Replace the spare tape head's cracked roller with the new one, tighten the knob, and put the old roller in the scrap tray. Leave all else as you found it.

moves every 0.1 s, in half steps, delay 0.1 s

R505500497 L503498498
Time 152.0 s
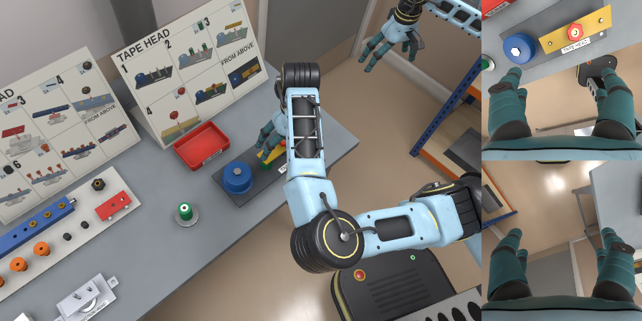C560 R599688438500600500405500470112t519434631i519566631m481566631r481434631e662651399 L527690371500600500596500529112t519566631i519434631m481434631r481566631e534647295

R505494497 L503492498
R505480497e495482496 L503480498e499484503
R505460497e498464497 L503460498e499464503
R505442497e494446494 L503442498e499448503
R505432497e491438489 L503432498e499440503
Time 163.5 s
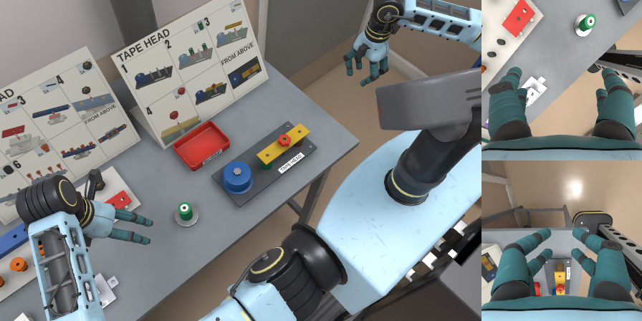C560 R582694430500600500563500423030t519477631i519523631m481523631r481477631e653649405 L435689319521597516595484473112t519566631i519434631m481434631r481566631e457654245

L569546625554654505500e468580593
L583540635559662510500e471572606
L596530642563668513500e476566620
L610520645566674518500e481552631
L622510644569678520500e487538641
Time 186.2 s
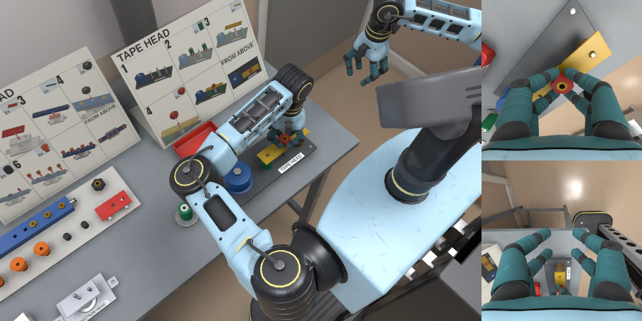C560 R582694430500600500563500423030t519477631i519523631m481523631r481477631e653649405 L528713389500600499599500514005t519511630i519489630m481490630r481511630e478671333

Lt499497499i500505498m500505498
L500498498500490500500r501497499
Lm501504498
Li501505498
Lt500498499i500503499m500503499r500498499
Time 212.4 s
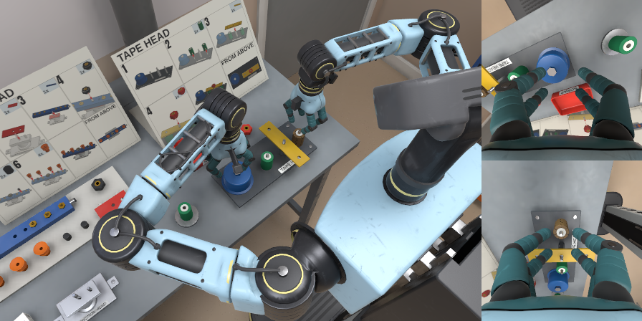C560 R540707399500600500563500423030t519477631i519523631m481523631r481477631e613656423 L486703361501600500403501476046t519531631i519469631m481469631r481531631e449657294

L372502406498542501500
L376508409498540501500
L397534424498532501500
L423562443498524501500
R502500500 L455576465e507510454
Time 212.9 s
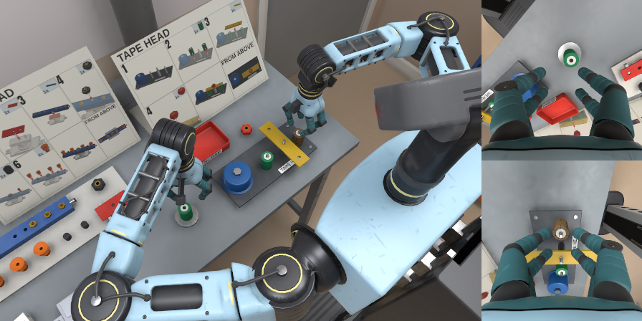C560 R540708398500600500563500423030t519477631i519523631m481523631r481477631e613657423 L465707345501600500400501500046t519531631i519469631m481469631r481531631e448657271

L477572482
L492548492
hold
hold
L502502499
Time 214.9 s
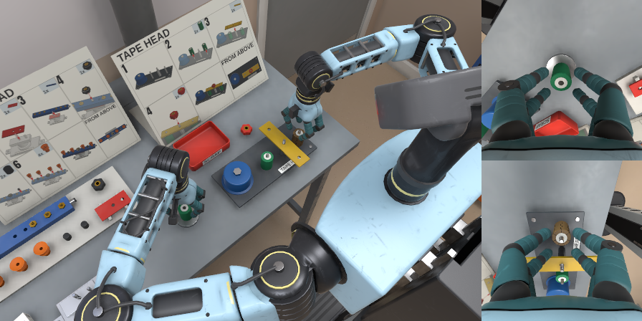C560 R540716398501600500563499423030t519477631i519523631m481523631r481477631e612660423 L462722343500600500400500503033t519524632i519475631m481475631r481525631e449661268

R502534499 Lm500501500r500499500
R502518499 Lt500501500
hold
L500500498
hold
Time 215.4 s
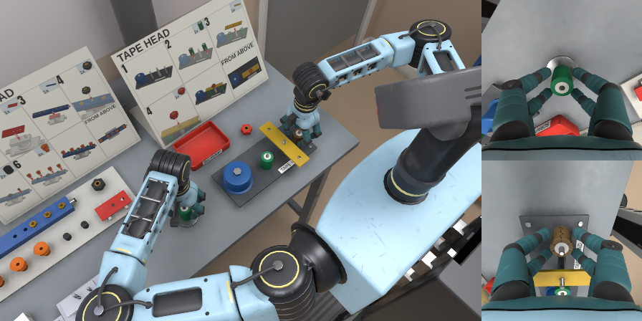C560 R540722398501600500563499423030t519477631i519523631m481523631r481477631e612662423 L463724343500600501400500503030t519523631i519477631m481477631r481523631e449661268

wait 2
Rt500506500i500494500m500494500r500506500 Lt500495500i500505500m500505500r500495500
hold
Ri500494500m500494500r500506500 Lt500495500i500505500m500505500
Rt500506500i500494500m500494500r500506500 Lt500495500i500505500m500505500r500495500
Rt500506500i500494500m500494500r500506500 Lt500495500i500505500m500505500r500496500
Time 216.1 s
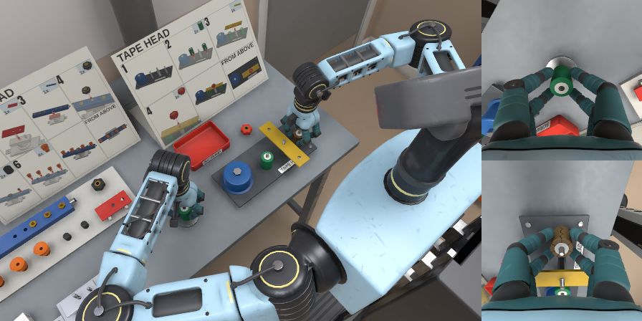C560 R540722398501600500563499423019t519483631i519518631m481518631r481482631e612662423 L462724343500600501400500503020t519518631i519482631m481482631r481518631e449661268

Rt500506500i500494500m500494500r500506500 Lt500495500i500505500m500505500r500496500
Rt500500499i500499500m500499500r500503500 Lt500495500i500505500m500505500r500495500
Rt500504498i500493497m500494497r500506497 Lt500499500i500501500m500505500
Rt500508497i500488495m500488495r500512495 Li500499500m500500499r500495500
Rt500508497r500511495 Lt500496498i500505498m500504498r500497498
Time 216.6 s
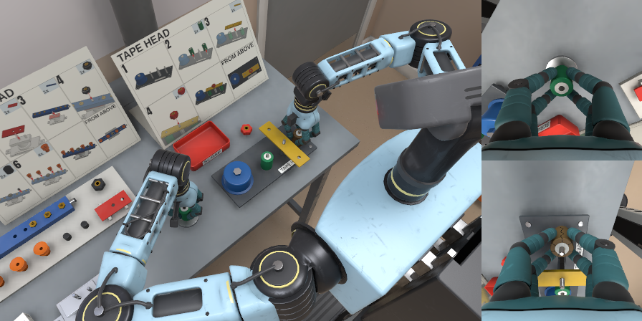C560 R540722398501600500563499423012t519486631i519514632m481515631r481486632e612662423 L462724343500600501400500503012t519514632i519485632m481487632r481514631e449661268

Lt500492497i500511496m500509496r500492497
Rm500490496 Lt500492497i500513495m500512496r500491496
R502496499 L502496499
R502478499 L502480499i500510496
R502456499 L502460499499500498500
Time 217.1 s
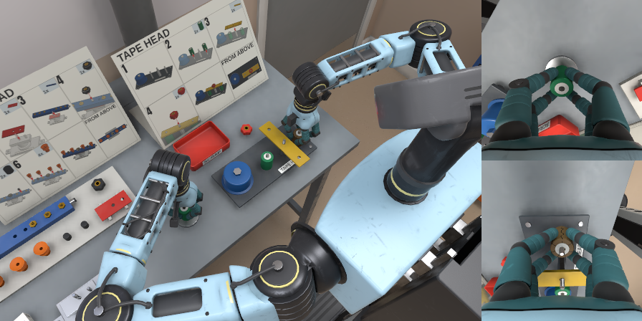C560 R540722398501600500563499423010t519488631i519514631m481513631r481487631e612662423 L462724343500600501400500503008t519512631i519488631m481488631r481512631e449661268

R500432498 L502440499
R502416499 L504424501
R503406503 L514406510i500510496r500490496
R507402512500494500500t499507497i500487494m500488495r500511495 L530394521500504500500t499492497i500512495m500511495r500489495
R518414539500470500500t499508497i500486494m500486494r500513495 L558402540500516500500i500513495m500512495r500487495
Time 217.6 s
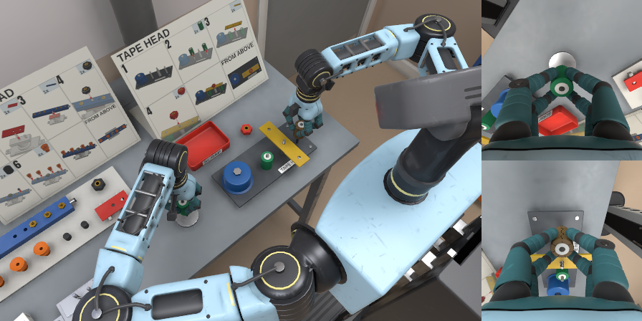C560 R540708399500600500563500423010t519488631i519514631m481513631r481487631e612656424 L463711344501600500400501503008t519512631i519487631m481489631r481512631e448657269

R531432571500440500500i500485494 L583422557500528500500t500491496i500514494m500513494r500487494e493480593
R543458605500412500500t500509497i500486494r500514494 L604452572500538500500
R551480625500396500500 L617474581500540500500
R552502629500394500500 L622490584500540500500t499493498i500511496m500511496r500490496
R550522619502400500500 L624496585500538500500t499495498i500510496m500509496r500491496
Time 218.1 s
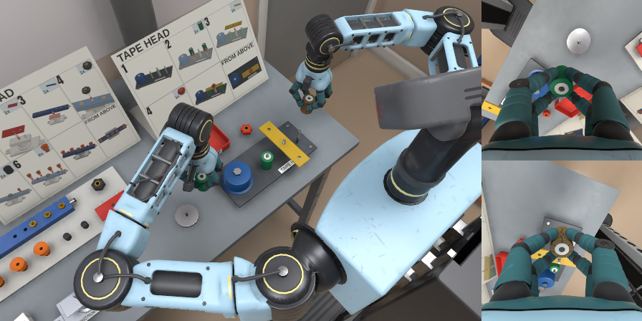C560 R546697415500600500591500459008t519488630i519513631m481513631r481488631e623653422 L480699356501600500403501522007t519511630i519488631m481489630r481511630e448655290

R538554585502428500500 L622498584500538500500t499494498i500512495m500511495r500490495
R523580549 L622498584502538499500t500492497i500513494m500513494r500488495e549496631
R512590519 L622500582502538499500i500514494
R505580505 L622500582502538499500
R500552498e498510500 L622500584502538499500
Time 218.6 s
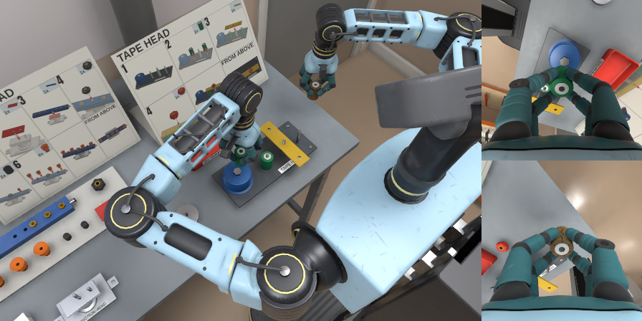C560 R552709429500600500600500496008t519488631i519513631m481513631r481488631e628657420 L503699373500600499411501546007t519511630i519488630m481489630r481512630e458655316

R501528496 L622498584502540499500t499492497
L622500584502540499500
R501502496t499507497i500488495m500489495r500511495 L622500582502538499500
Rt499505498i500491496m500491496r500509496 L618502581502538499500
L610506575504536499500
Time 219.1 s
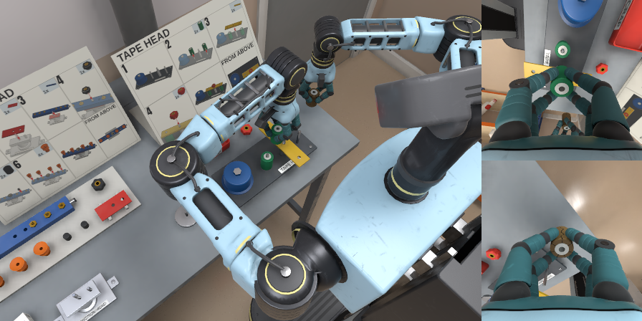C560 R552714429500600500600500496008t519488631i519513631m481513631r481488631e628657420 L527699390500600498426502568007t519511630i519488630m481489630r481512630e477654337

L580520554504526499500
Ri500490496 L550532532
L522530513
Lr500487494
L500508500
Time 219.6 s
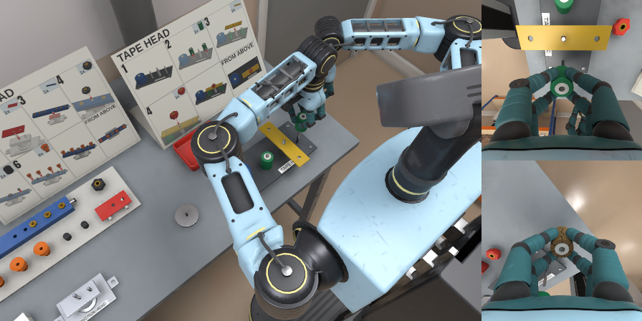C560 R552714429500600500600500496009t519488631i519513631m481513630r481488630e628657420 L540703399500600499436501577007t519511630i519488630m481489630r481512630e488655342

Lt499495498i500509497m500508497r500491496
hold
hold
hold
hold
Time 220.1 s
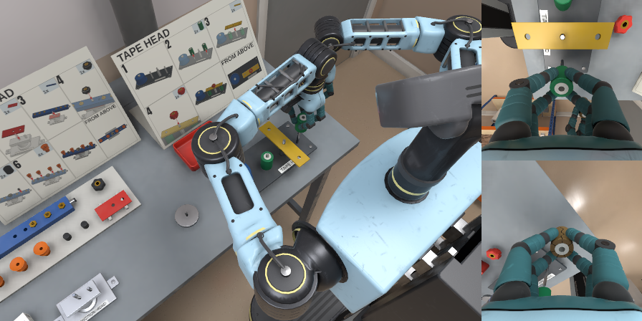C560 R552714429500600500600500496009t519488631i519513631m481513630r481488630e628657420 L540704399501600500436501577008t519512630i519488631m481488631r481512630e488655342

L497498495
R497496495 L497498493
hold
hold
hold
hold
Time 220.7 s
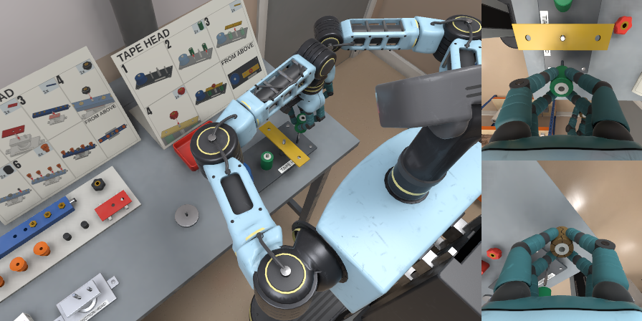C560 R551714428500600500600500496009t519488631i519513631m481513630r481488630e628657420 L540704398501600500436501577008t519512630i519488631m481488631r481512630e488655342

L499510498
L499522498
L499530498e500504500
L499530498501500502500e502504500
L499520498
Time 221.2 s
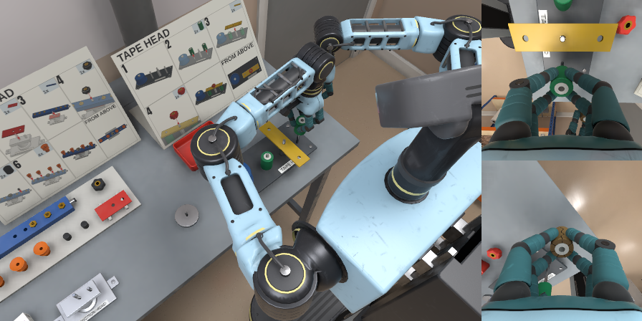C560 R551714428500600500600500496009t519488631i519513631m481513630r481488630e628657420 L540708399501600500436501577008t519512630i519488631m481488631r481512630e488656342

hold
hold
hold
hold
L501518496
L501536496
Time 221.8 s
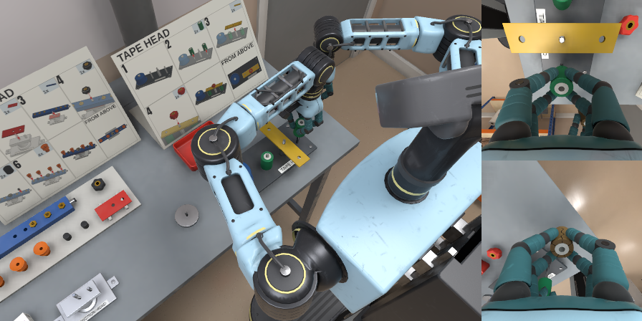C560 R552714428500600500600500496009t519488631i519513631m481513630r481488630e628657420 L540710399500600500436500577008t519512630i519488631m481488631r481512630e488657342

L501552496
L501558496
L499554496i500511495m500510496
L499544496t500493498i500512495m500512495r500490496
L499530496i500514494m500513494r500488495
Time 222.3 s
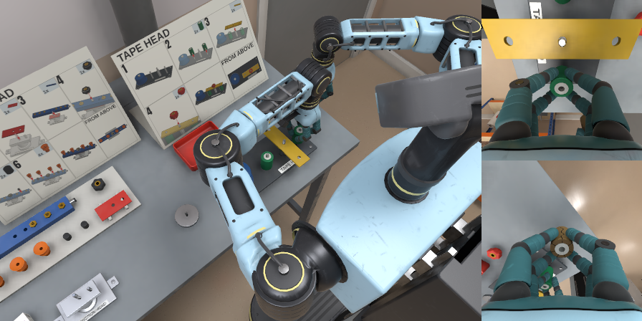C560 R551714428500600500600500496009t519488631i519513631m481513630r481488630e628657420 L540720398500600500436500577007t519512631i519488631m481488631r481512630e488662342

Li500512495m500511495r500489496
Lt500495498i500509496m500509497r500492497
hold
Lr500491496
Lt499494498i500510496m500509496r500490496
Lt499495498i500508497m500508497r500492497
Lt500498499i500503499m500503499r500497499
Lt500501500i500499500m500499500r500501500
Lt500503500i500497500m500497500r500503500
Lt500505500i500495500m500495500r500505500
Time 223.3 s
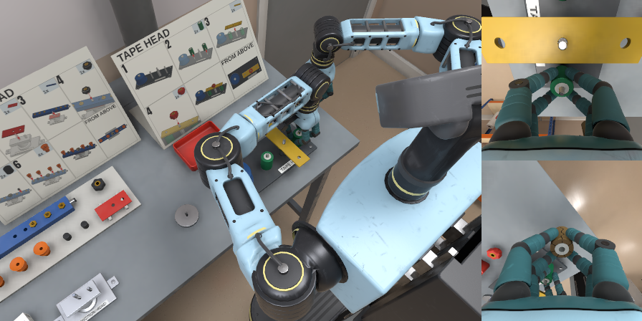C560 R552714428500600500600500496009t519488631i519513631m481513630r481488630e627657420 L540722399500600500436500577010t519513631i519486631m481487631r481513631e488663341

Lt500518500i500482500m500482500r500518500
Lt500524499i500476499m500475499r500525499
Lt500516500i500484500m500481500r500517500
Lt500506500i500493500m500492500r500508500
Lr500500501
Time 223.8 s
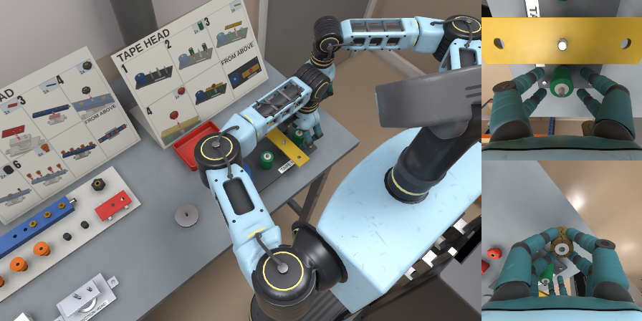C560 R551714428500600500600500496009t519488631i519513631m481513630r481488630e627657420 L540722398500600500436500577052t519534631i519466631m481466631r481534631e488663341

L500496498
L500478498m500501500
L500458498
L499432496
L497418495500498500500
L494424492500480500500
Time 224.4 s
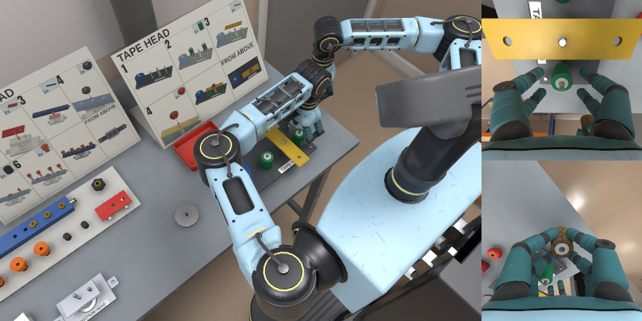C560 R551714428500600500600500496009t519488631i519513631m481513630r481488630e628657420 L540716399500600500436500577050t519534631i519467631m481466631r481533631e488659342

L487442487498458500500
L480464481498422500500e480488491
L473480475498394500500e471496485
L468490472500374500500e465500482
L466496469500364500500e464506479
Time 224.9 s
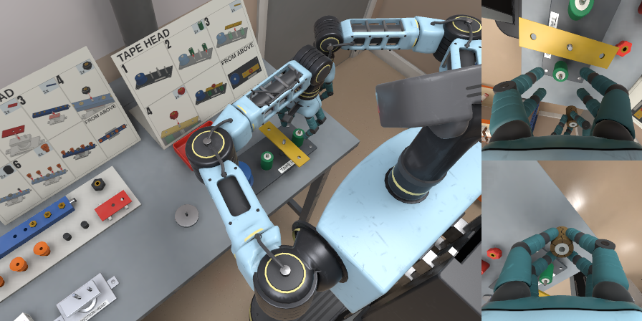C560 R552714428500600500600500496009t519488631i519513631m481513630r481488630e627657420 L536706396500600500411500545050t519534631i519467631m481466631r481533631e483657340

L465498467500360500500
R500498498 L466502469498362500500
L470506472498372500500
L475516476498390500500
L482532481500424500500
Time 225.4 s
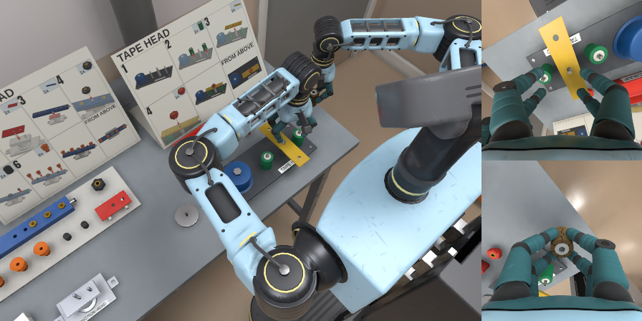C560 R551714428500600500600500496009t519488631i519513631m481513630r481488630e628657420 L530707391500600500409500458050t519534631i519467631m481466631r481533631e477659335

L487548487
L494556490
L497552495500494500500
L499538496
hold
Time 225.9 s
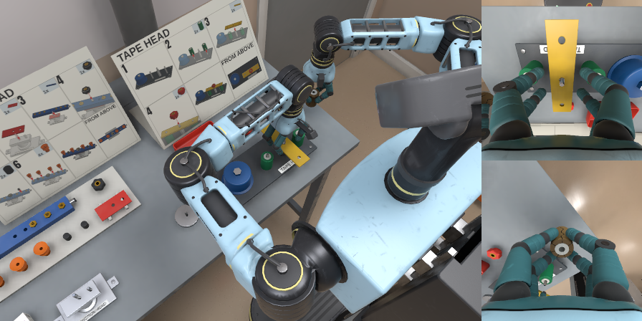C560 R552714429500600500600500496009t519488631i519513631m481513630r481488630e628657420 L528716389500600500423500437050t519534631i519467631m481466631r481533631e475664333

hold
hold
hold
Lt500494500i500506500m500506500r500494500
Lt500488500i500512500m500512500r500488500
Lt500488500i500512500m500512500r500487500
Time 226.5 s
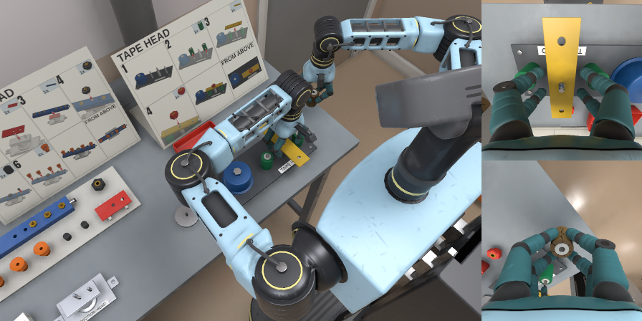C560 R552714429500600500600500496009t519488631i519513631m481513630r481488630e628657420 L528717389500600500423500436046t519531631i519469631m481469631r481531631e475665333

Lt500489500i500511500m500511500r500489500
Lt499496498i500509497m500508497r500492497
Lt499490496i500519493m500517494r500482493
Lt500485494i500526490m500525490r500475490
L501492496500494500500i500524491r500476491
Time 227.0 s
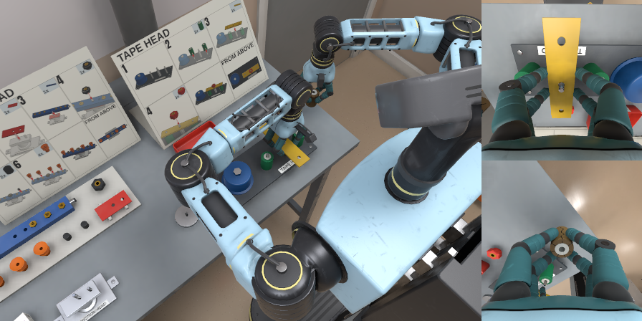C560 R552714429500600500600500496009t519488631i519513631m481513630r481488630e628657420 L528717389500600500423500436035t518525631i519474631m481474631r481525631e475665333

L501484496500484500500
L501478496500460500500m500523492e501488504
L500478498500434500500
L500482498500400500500
L500488498500376500500
